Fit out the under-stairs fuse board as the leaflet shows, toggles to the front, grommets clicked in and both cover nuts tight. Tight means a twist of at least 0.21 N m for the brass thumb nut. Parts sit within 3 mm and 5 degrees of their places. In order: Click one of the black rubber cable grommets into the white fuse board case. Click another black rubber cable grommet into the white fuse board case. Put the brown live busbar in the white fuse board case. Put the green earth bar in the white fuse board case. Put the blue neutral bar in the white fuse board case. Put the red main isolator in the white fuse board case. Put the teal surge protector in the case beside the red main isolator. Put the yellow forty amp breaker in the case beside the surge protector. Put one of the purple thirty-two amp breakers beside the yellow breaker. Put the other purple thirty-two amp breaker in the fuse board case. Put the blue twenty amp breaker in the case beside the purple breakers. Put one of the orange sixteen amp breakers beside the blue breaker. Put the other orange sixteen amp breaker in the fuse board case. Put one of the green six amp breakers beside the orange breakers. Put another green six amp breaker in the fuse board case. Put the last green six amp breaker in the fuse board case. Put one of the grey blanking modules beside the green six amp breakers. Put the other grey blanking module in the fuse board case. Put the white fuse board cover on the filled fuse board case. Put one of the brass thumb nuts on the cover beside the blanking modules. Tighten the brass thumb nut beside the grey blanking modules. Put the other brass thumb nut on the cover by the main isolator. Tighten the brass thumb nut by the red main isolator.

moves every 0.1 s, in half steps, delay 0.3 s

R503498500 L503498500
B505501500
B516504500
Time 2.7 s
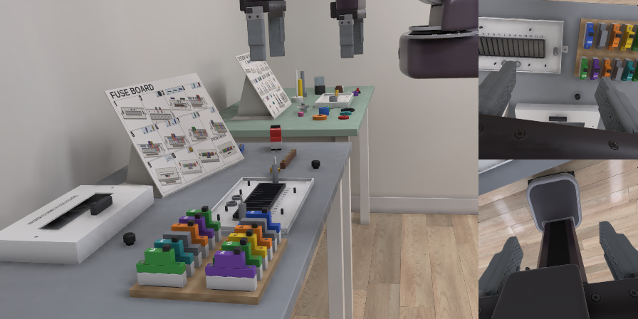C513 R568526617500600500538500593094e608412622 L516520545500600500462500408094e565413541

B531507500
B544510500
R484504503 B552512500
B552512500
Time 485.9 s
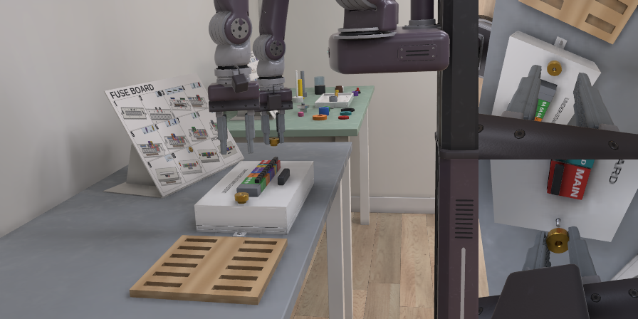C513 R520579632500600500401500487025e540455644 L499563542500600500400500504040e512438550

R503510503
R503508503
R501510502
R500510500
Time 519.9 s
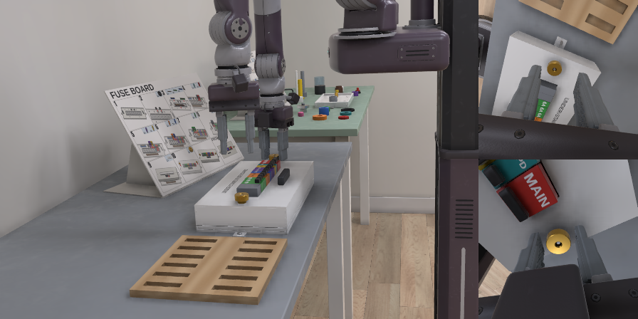C513 R520589632500600500415500553039e528462637 L499563542500600500400500504040e512438550

hold
R503498500498500501494
hold
hold
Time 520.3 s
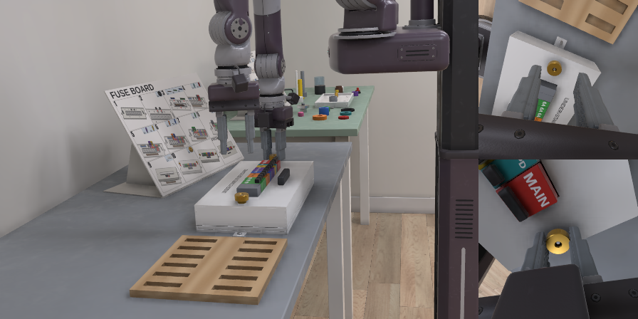C513 R520589632500600500415500553028e528462637 L499563542500600500400500504040e512438550

hold
R503500503500500500494
hold
hold
R503498503
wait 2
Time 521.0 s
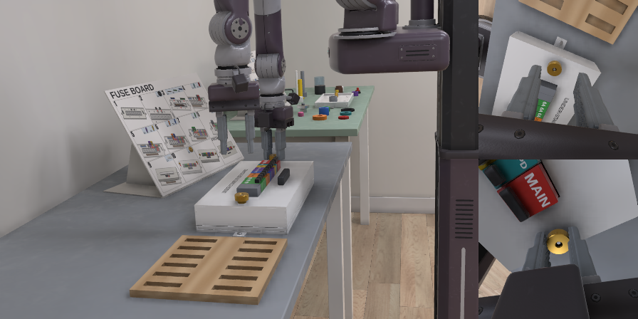C513 R520589632500600500415500553025e528462637 L499564542500600500400500504040e512438550

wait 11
R501498502501508502500
R503498503501536502500
R501498502500566500500
R501498502500580500500
R501498502500582500500
R503498500500582500500
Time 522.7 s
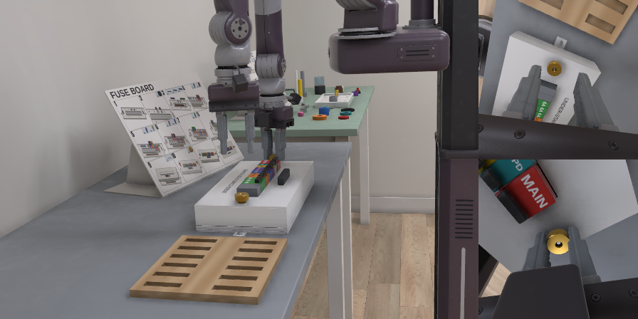C513 R520589632500600500425500566026e528462637 L499563542500600500400500504040e512438550

R503498500500584500500
R503498500500582500500
R504498502500582500500
R504498502500582500500
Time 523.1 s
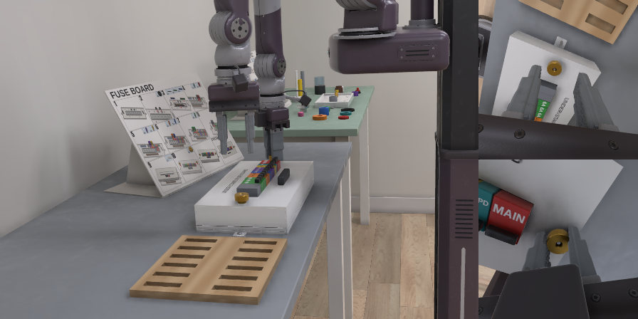C513 R520589632500600501468500595026e528462637 L499563542500600500400500504040e512438550

R504498502500580500500
R504498502501580502500
R504498502501580502500
R501498502500582500500
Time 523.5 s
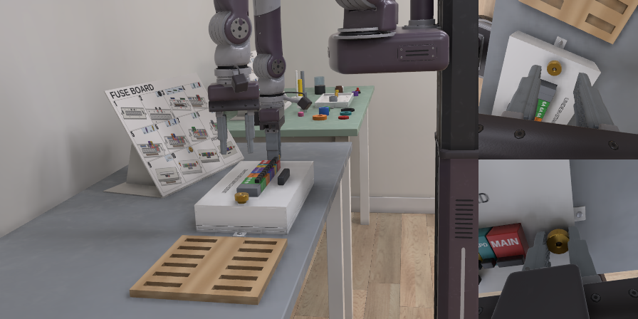C513 R520589632501600500528499596025e528462637 L498563542500600500400500504040e512438550

R501498502500580500500
R501498502500580500500
R503498503501582502500
R503498503501580502500
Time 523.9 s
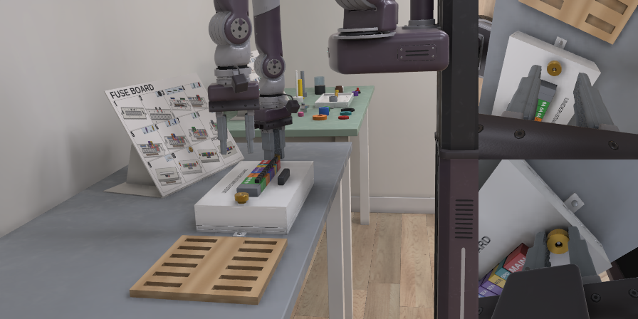C513 R520589632501600500582499557026e527462637 L499563542500600500400500504040e512438550

R503498503500580500500
R504498502498580501500
R504498502500580503500
R504498502500574500500
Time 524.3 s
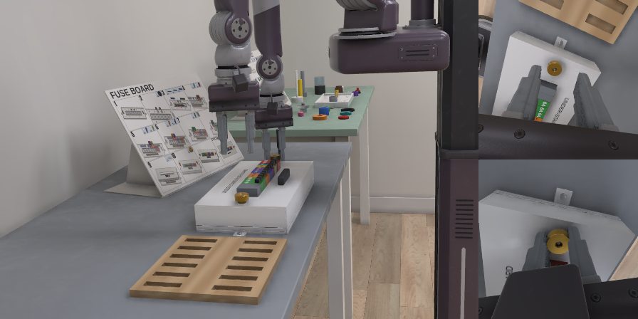C513 R520589632501600500600499509026e527462636 L499563542500600500400500504040e512438550

R504498502500544500500
hold
hold
R504498502500500500514
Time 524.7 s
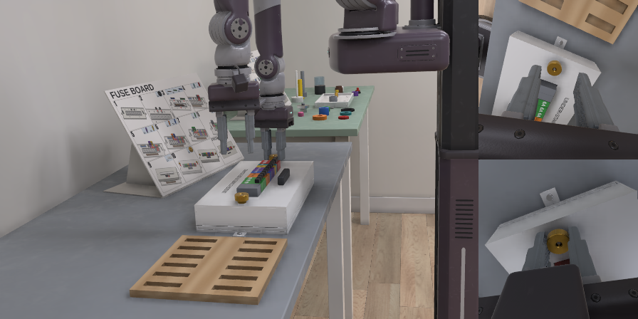C513 R520589632500600500588499453026e528462637 L499563542500600500400500504040e512438550

hold
hold
hold
hold
